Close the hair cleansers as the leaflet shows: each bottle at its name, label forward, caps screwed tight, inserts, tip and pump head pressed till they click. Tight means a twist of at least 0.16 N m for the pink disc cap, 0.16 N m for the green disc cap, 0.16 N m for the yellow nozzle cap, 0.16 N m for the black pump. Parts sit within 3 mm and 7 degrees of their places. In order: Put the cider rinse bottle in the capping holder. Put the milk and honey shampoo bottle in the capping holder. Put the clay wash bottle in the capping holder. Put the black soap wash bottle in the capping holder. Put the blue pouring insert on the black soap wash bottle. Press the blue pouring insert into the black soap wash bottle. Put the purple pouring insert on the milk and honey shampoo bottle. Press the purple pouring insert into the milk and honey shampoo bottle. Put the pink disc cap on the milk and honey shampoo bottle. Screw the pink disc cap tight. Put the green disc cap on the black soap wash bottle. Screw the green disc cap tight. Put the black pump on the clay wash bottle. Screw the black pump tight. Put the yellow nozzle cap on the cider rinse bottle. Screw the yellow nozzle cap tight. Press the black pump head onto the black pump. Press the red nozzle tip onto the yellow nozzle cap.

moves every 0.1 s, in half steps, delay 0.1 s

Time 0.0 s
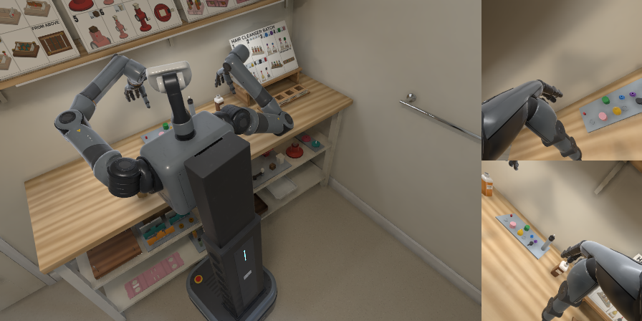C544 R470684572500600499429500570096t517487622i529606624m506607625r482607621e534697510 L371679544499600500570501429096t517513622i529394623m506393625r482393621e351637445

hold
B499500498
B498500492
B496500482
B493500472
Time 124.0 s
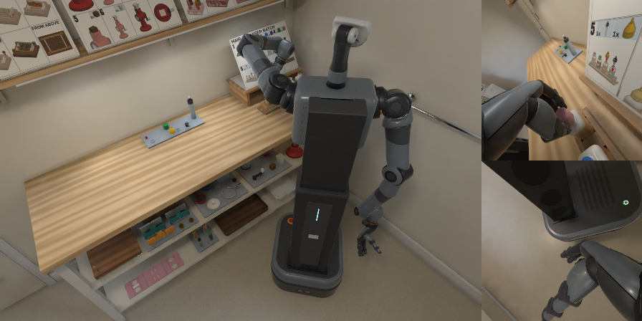C544 R645854432521546414453582532096t517487622i529606623m506607625r482607621e649724455 L529716626500600499590500543023t518472623i525432624m506433624r486457556e502635575

L499504499500604500500
L497504500500606500500
L497504500500606500500e445474453
L497506500500606500500
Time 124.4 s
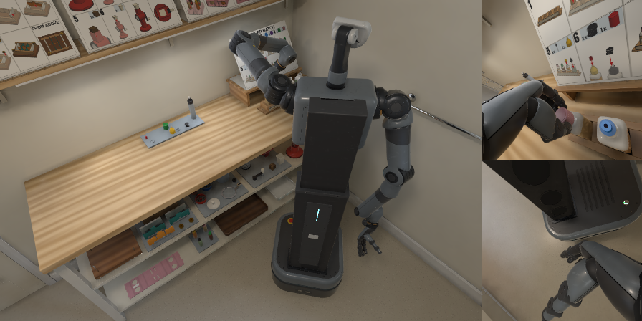C544 R645854432521546414453582532096t517487622i529606623m506607625r482607621e650724454 L529716626499600499594501467023t518473623i525432624m506434624r486457556e494628568

L499506499500606500500
L497504500500606500500
L497504500500604500500
L497506500500598500500e444512434
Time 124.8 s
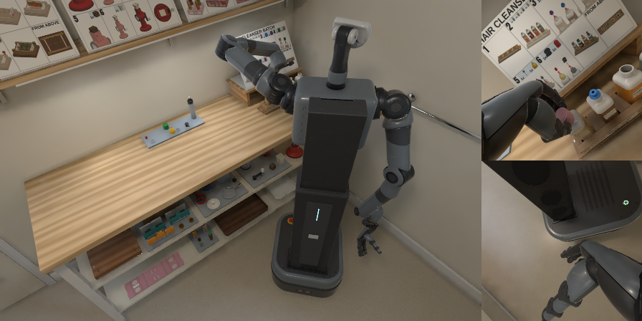C544 R645854432521546414453582532096t517487622i529606623m506607625r482607621e650725454 L529716626498600500544501410023t518473623i525432624m506434624r486457556e480626555

L497506500499592499500
L500506500499582499500
L499506501500570497500
L499504501501550499500
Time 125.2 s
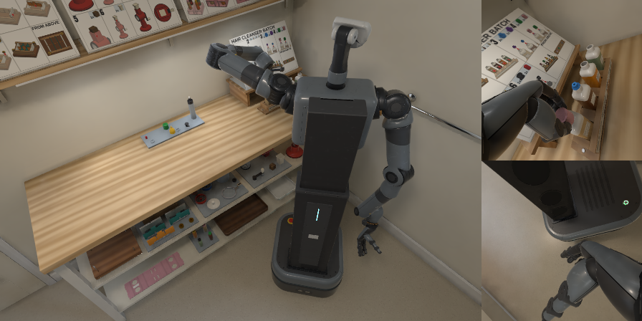C544 R645854432521546414453582532096t517487622i529606623m506607625r482607621e650725454 L529716625498600501481500402023t518472623i525432624m506433624r486457556e470629544

L499504501501522499500t500483495
hold
hold
Lt501484496
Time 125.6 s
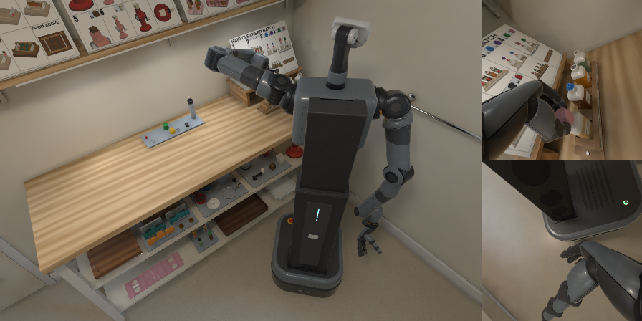C544 R645854432521546414453582532096t517487622i529606623m506607625r482607621e650725454 L529716625499600502466501406023t517472623i525432624m506433624r486457556e468631541

Lt501492498i500505499m500503499
L499502501t501500500i500499500m500500501
L500502500t500501500m500499500
L503502500500496500500t500501500i500498500m500498500
L503502500497474500500t500501500i500498500m500497500
L503500500497450500500t500503500i500497500m500496500
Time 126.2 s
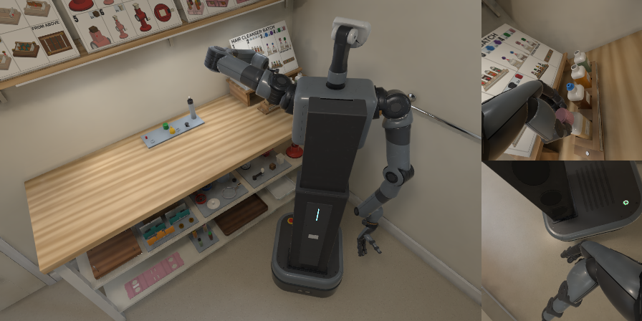C544 R645854432521546414453582532096t517487622i529606623m506607625r482607621e650725454 L529716625499600502467501406027t517475623i526430624m506432624r486457556e468631541

L503498500500436500500t500508500i501494500m500493500r500502504
L501498501501420501500t500507500i500495500r500501505
L501498501501406501500r500501505
L501498504501398501500r500501506
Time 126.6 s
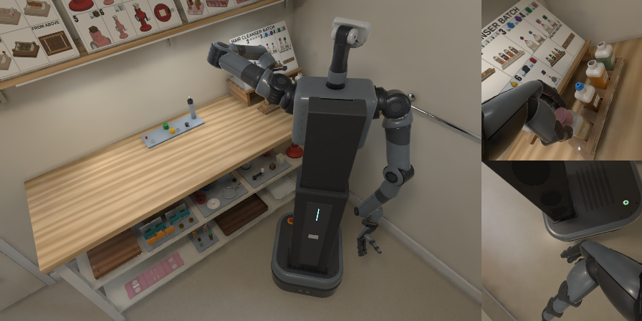C544 R645854432521546414453582532096t517487622i529606623m506607625r482607621e650725454 L529717625500600500512500401040t517481623i526425624m506425624r487459559e472628547

L501498504500396503500r500501505e572486576
L503498503500396503500r500501504
L503498500500398503500
L500500500499398501500r500500501
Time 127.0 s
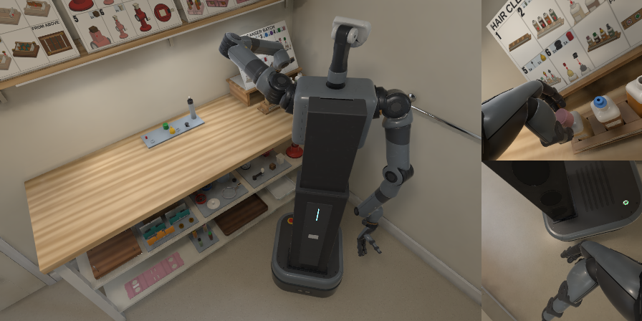C544 R645854432521546414453582532096t517487622i529606623m506607625r482607621e650724454 L529716626499600500577500436042t517483623i526424625m506424624r487460565e486626561

L499500501499398501500r500500501e562520549
L500502500499396501500
L500500500500398500500
L501500501500400500500
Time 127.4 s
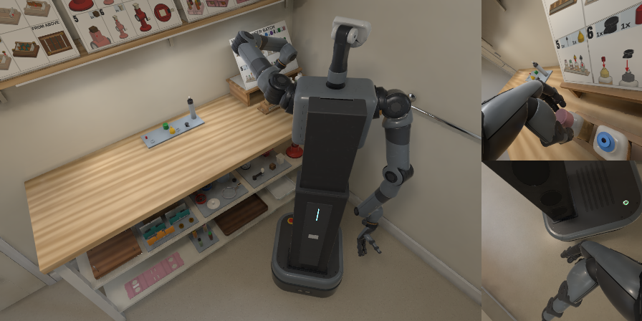C544 R645854432521546414453582532096t517487622i529606623m506607625r482607621e650724454 L529716627499600499600501508042t517483623i526424625m506424624r487460567e498631572

L500500500500400500500
L497502500500400500500
L497500500500402500500
L497500500500414500500e499526504
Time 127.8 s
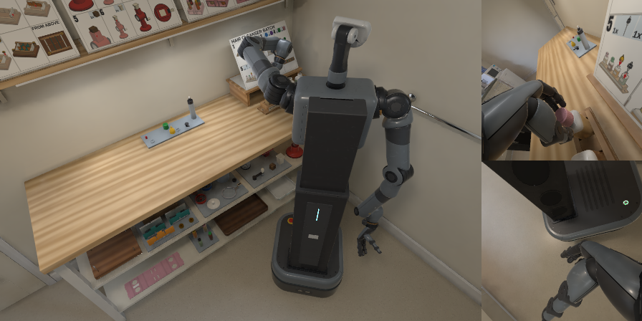C544 R645854432521546414453582532096t517487622i529606623m506607625r482607621e650724454 L528716627500600499567501574042t517483623i526424625m506424624r487460567e503639576

L500500500500432500500
L500500500500460500500
hold
hold
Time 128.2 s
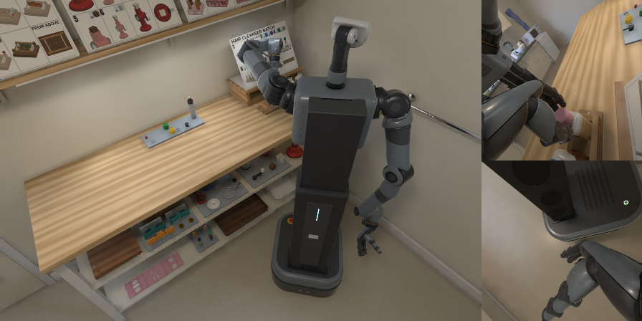C544 R645854432521546414453582532096t517487622i529606623m506607625r482607621e650724454 L528716626500600499523501597042t517483623i526424625m506424624r487460567e502644577

hold
Lt500495500i500505500m500504500
Lt500490500i499510500m500510500
Lt500497500i500501500m500501500
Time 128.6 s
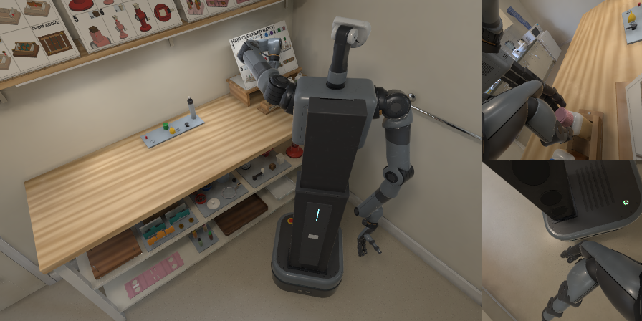C544 R645854432521546414453582532096t517487622i529606623m506607625r482607621e650724454 L528716626500600499522501597041t517482623i526425625m506425624r487460567e502644577

Lt501486498i500506499m500505499r500500498
Lt502475492i499512497m500511496r500500497
Lt504465486i499518495m500517494r500500497
Lt504469487i499517495r500500497
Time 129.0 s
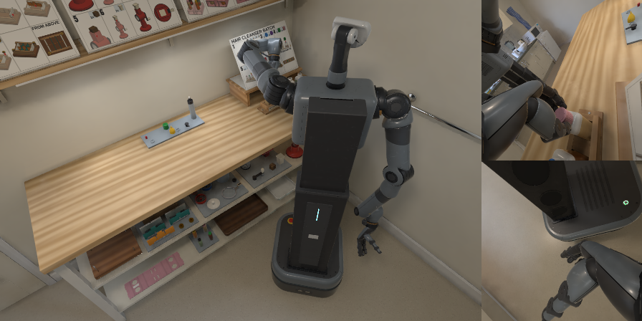C544 R645854432521546414453582532096t517487622i529606623m506607625r482607621e650724454 L528716626500600499523501597025t517472623i526431624m506431624r487460565e502644577

Lt504468487i499518494m500517494r500500497
L501500499500520500500t504470488r500500497
L501500499501558499500t503471489i499517495m500516494r500500497
L501500499500588500500t503473490i499515496m500514495r500500497
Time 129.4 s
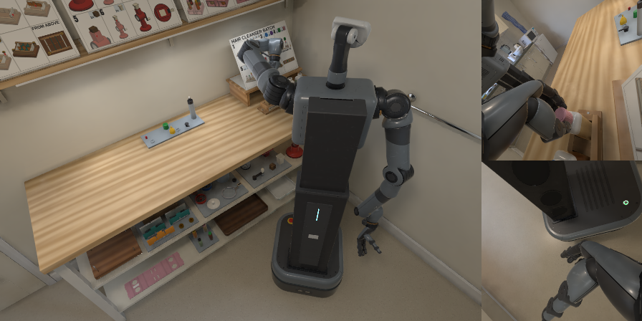C544 R645854432521546414453582532096t517487622i529606623m506607625r482607621e650724454 L528716626500600499534501594023t517471623i525432624m506432624r487460561e503643577

L501500499500600500500t503475491i499514497m500513496
L501500499500602500500t502477492i499513497m500512496r500499498
L499500499500602500500t502479493i499512497m500511496e485456481
L499502499500600500500t501480494i499511497m500510497r500499499
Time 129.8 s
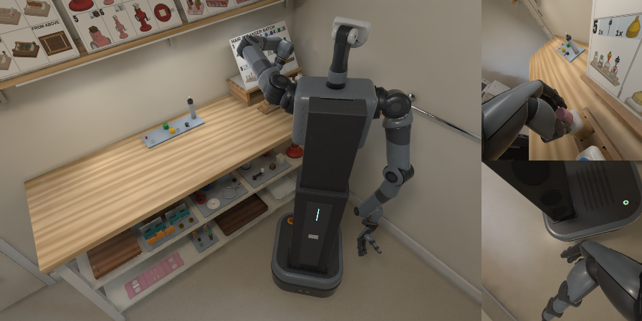C544 R645854432521546414453582532096t517487622i529606623m506607625r482607621e650724454 L529717627500600499588501547023t517472623i525432625m506432624r487459558e502637575

L501500499500602500500t501482494m500509497r500499499
L501500499500602500500i499510497r500499499
L499502499500602500500r500499499
L499502499500600500500t501480494
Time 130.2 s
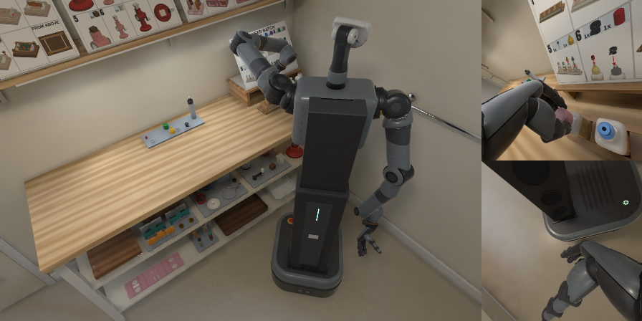C544 R645854432521546414453582532096t517487622i529606623m506607625r482607621e650725454 L529717626499600499596501473024t517472623i525432624m506432624r487458557e495629569

L499500499500600500500t502478493i499511497m500510496e438486443
L499500499500602500500
L499502499501600499500
L499502499501598499500
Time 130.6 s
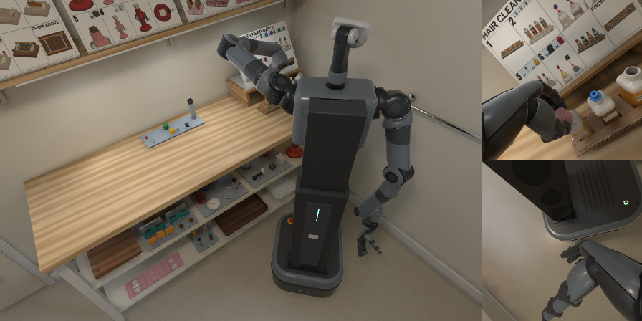C544 R645854432521546414453582532096t517487622i529606623m506607625r482607621e650725454 L530717626498600500551501414023t517472623i525432624m506432624r486457556e482626557

L497502500499592499500
L497502500499586499500
L499502501500576497500
L499500501500560497500
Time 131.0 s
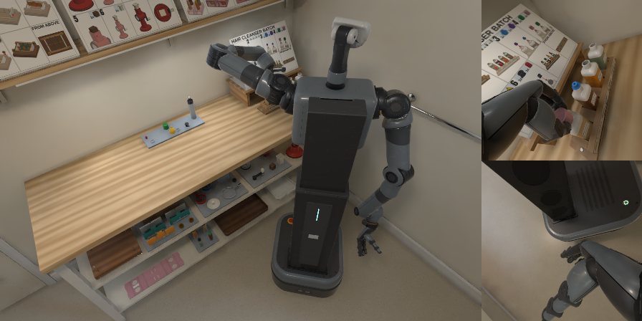C544 R645854432521546414453582532096t517487622i529606623m506607625r482607621e650725454 L529717625498600501486501401023t517472623i525432624m506432624r486457556e470630544

L497500503500532497500
Le500496500
hold
Lt500485496i499508498m500507498
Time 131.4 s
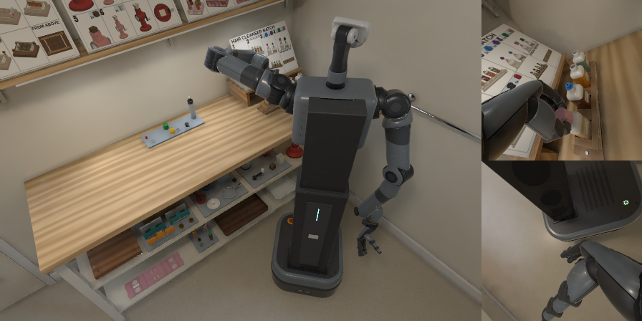C544 R645854432521546414453582532096t517487622i529606623m506607625r482607621e650724454 L529717625499600501465501406023t517472623i525432624m506432624r486457556e468631541

hold
Lt500487496i500507498m500506498
Lt500495499i500503500m500502500
L500498500t501500500i500499500m500499500
Lt500501500i500499500
L500500500500498500500t500501500i500498500m500498500
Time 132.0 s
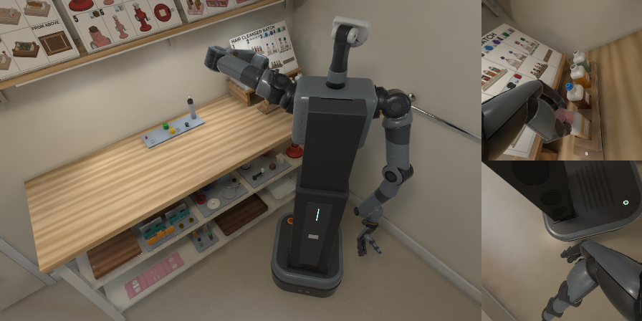C544 R645854432521546414453582532096t517487622i529606623m506607625r482607621e649724455 L529717625500600501466501406026t517474623i525431625m506432624r486457556e468631542

L501502499500476500500t500502500i500498500m500498500
L503502500499450501500t500506500i500495500m500495500r500500501
L501500501500438500500t500508500i501494500m500494500r500501505
L503498503501424501500t500506500i500496500m500496500r500503506
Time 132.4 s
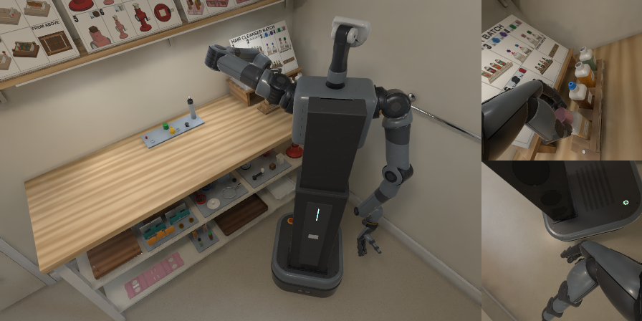C544 R645854432521546414453582532096t517487622i529606623m506607625r482607621e649724455 L529717625500600500483500401032t517476623i526428625m506428624r486457557e470630543

L503498503501408501500r500502507
L503498503501398501500r500501505
L500500503499394501500r500500504
L500500503499394501500e576496571
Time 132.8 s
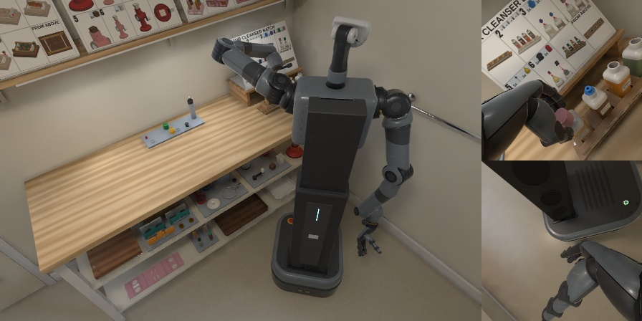C544 R645854432521546414453582532096t517487622i529606623m506607625r482607621e649724455 L529717626500600501537501407041t517482623i526424625m506425624r487460564e478628554

L501500501500394503500
L501500501500396503500
L501500499499396501500
L500500500499396501500
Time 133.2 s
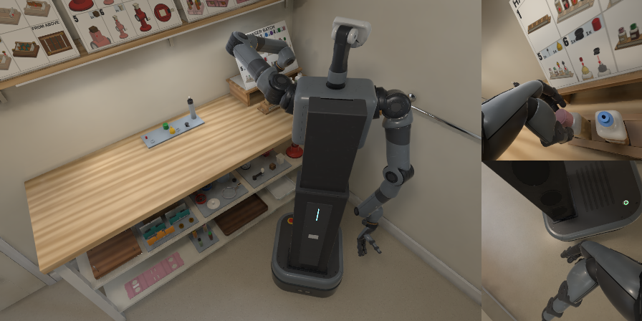C544 R645854432521546414453582532096t517487622i529606623m506607625r482607621e650724454 L529717627499600500595501470041t517482623i526424625m506425624r487460566e492629567

L500500500499396501500
L497502500500396500500e535534527
L497502500500396500500
L500502500499398499500
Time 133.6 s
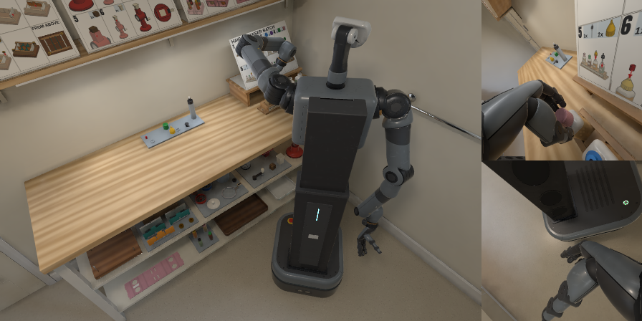C544 R645854432521546414453582532096t517487622i529606623m506607625r482607621e650725454 L529717627499600499589501546041t517482623i526424625m506425624r487460566e501636575

L500500500499398499500
L497500500500410500500
L497500500500426500500
L499500499500454500500
